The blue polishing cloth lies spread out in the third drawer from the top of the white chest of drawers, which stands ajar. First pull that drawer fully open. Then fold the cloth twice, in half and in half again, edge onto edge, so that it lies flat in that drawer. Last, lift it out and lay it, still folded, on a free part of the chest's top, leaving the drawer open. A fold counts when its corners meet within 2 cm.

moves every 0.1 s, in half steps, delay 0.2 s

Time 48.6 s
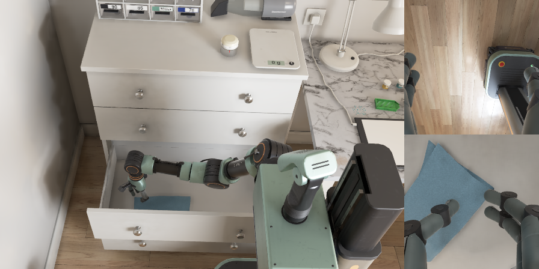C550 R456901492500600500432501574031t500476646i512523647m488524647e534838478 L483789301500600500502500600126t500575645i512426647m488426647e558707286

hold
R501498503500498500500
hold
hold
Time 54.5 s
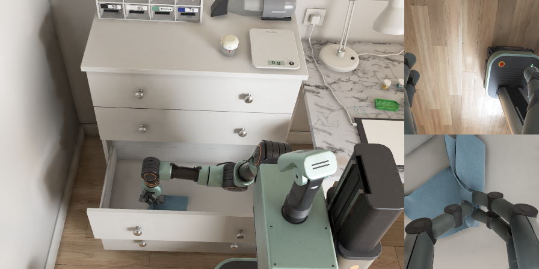C550 R473901484500600500407500538000t500494642i512507644m488506644e552845479 L483789301500600500502500600126t500575645i512426647m488426647e558707286

R525498500500464500500
R527498501501464498500
R525498502498464499500
R525500502498464499500
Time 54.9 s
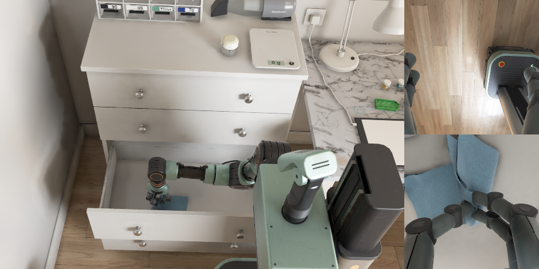C550 R478900484500600501401500511000t500494642i512507644m488506644e558845482 L483789301500600500502500600126t500575645i512426647m488426647e558707286

R524502504500466500500
R526504505500464500500
R525504506500464500500
R527504509500464500500
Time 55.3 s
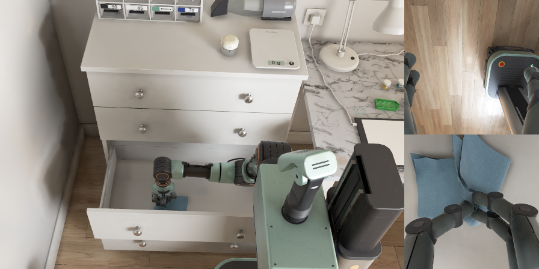C550 R484901485500600500401500484000t500494642i512507644m488506644e563845485 L483789301500600500502500600126t500575645i512426647m488426647e558707286

R527506509500464500500i500492497
R524508510500464500500
R523508512500464500500t500509496
R525510515500464500500
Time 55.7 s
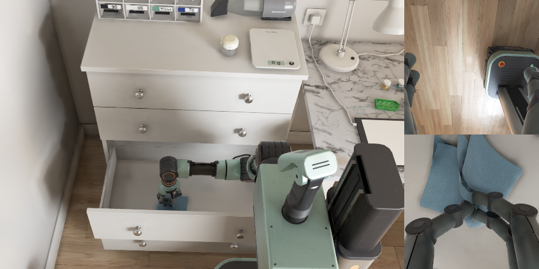C550 R488902487500600500408500461000t500494642i512507644m488506644e567844487 L483789301500600500502500600126t500575645i512426647m488426647e558707286

R524512517500466500500
R522514516500466500500t500510495m500492497
R518512517500468500500i500491496
R514510513500474500500
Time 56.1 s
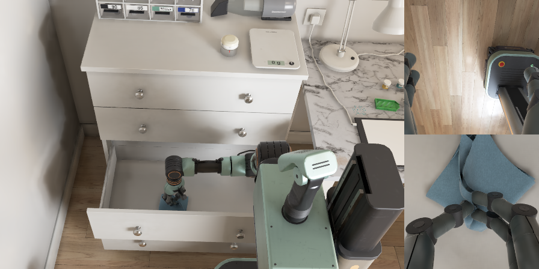C550 R494905490500600500423500436000t500494642i512507645m488506644e573841492 L483789301500600500502500600126t500575645i512426647m488426647e558707286

R509506510500484500500
R506502506500492500500
hold
hold
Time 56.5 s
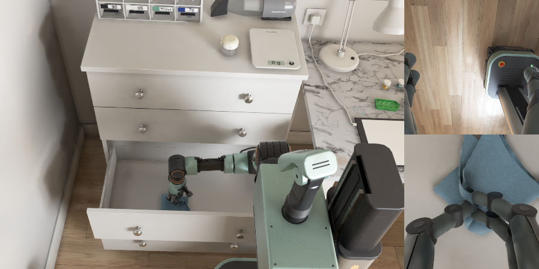C550 R496907493501600500433500426000t500494643i512507645m488506644e575840494 L483789301500600500502500600126t500575645i512426647m488426647e558707286

hold
R504506501
R508512503
R507514504
R507514504i500491497
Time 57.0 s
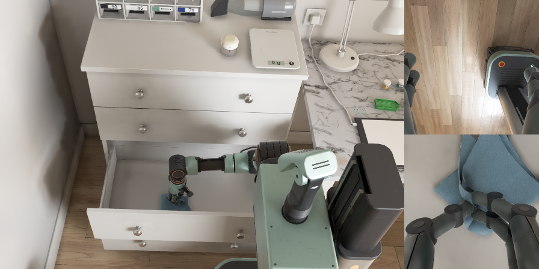C550 R497908493500600500433500426000t500494643i512507645m488506644e575840494 L483789301500600500502500600126t500575645i512426647m488426647e558707286

Rt500505498i500496499m500497499
R502500501t500495501i500504501m500505501
Rt500489502i500509501m500510502
Rt500488502i500510501m500511502
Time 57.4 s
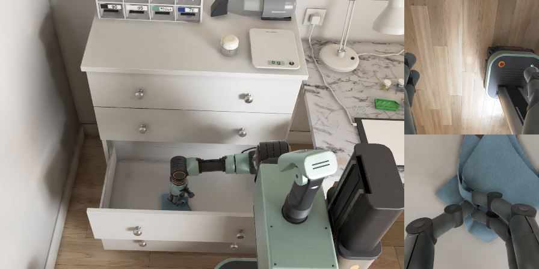C550 R497910494500600500433500426000t500493643i512508645m488507645e576840494 L483789301500600500502500600126t500575645i512426647m488426647e558707286

Rt500492502i500507501
Rm500503501
hold
R502496501
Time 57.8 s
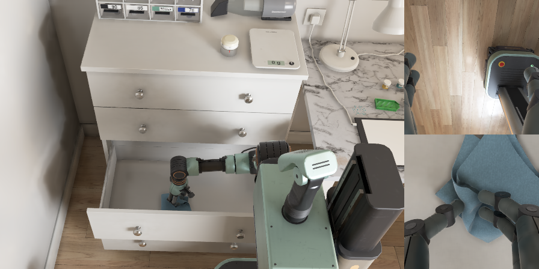C550 R497910494500600500433500426018t500482645i512517646m488517647e576840494 L483789301500600500502500600126t500575645i512426647m488426647e558707286

R500484500
R499474497t500503500i500498500m500498500
R492476491505500497500t500506498i500496499m500495498
R487484483509500492500t500513495i500491497m500490496
R482494479510500491500t500500501i500499500m500499500
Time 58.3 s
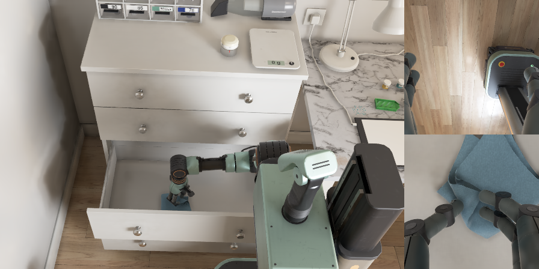C550 R497907493501600501433501426016t500483645i512516646m488516647e575840494 L483789301500600500502500600126t500575645i512426647m488426647e558707286

R484498480510500491500t500501500i500499500m500499500
R491498489t500494503i500503502m500504502
Rt500497501
R500500500t500497501i500502501
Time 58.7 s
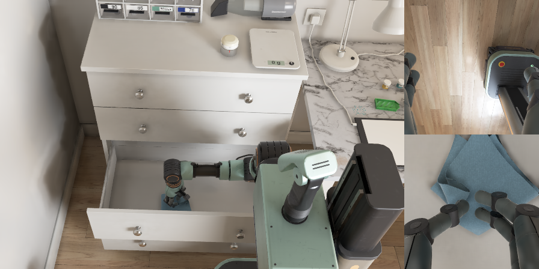C550 R494906489507600507434510426007t500488644i512512645m488512645e569845485 L483789301500600500502500600126t500575645i512426647m488426647e558707286

hold
R501500498
R503508497500494500500
R506518494500488500500
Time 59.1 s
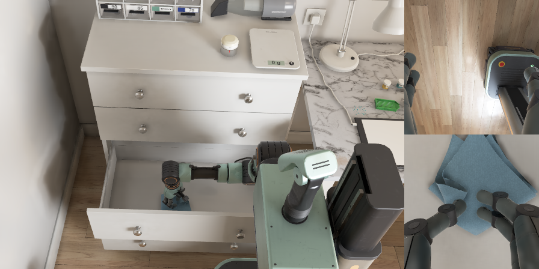C550 R494906489507599508434510426012t500485645i512514647m488514646e569845485 L483789301500600500502500600126t500575645i512426647m488426647e558707286

R508522494500488500500
R506520496
R503520497
R501518498500498500500
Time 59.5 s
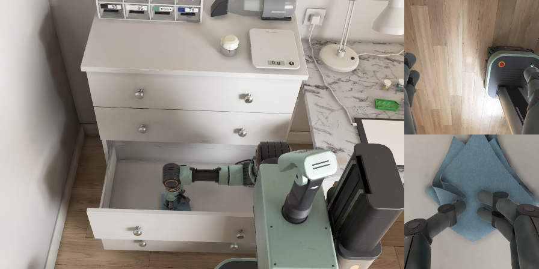C550 R495910488507599508439510422013t500485645i512514647m488514646e570846482 L483789301500600500502500600126t500575645i512426647m488426647e558707286

R500510500
Rt500496500i500505500m500505500
R505502504497500503500t500495500m500506501
R506502506494500504500t500495500i500507501m500508501
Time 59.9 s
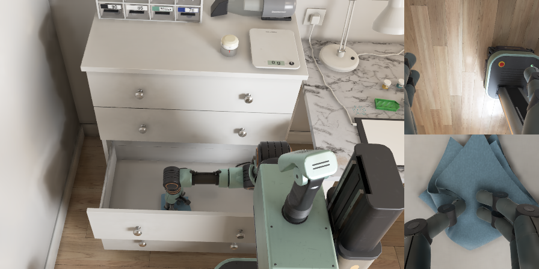C550 R495913488506599508440510421012t500484645i512514646m488513646e570847481 L483789301500600500502500600126t500575645i512426647m488426647e558707286

R508502509494500504500t500492500i500510501m500511501
R508502509t500492500i500510501m500511501
R508502509497502503500t500489500i500513501m500514501
R506502506t500490500i500512501m500512501
